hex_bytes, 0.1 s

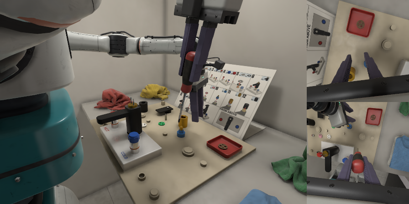R 86 79 389, -11 98 18, 52 21 -83, 29. L 166 281 560, 10 99 -6, -57 1 -82, 39. Base. Camera 382, -1 36 93, 100 2 0

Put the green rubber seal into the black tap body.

800800800800800800FF572D7F27D67F87D587AB20800800800
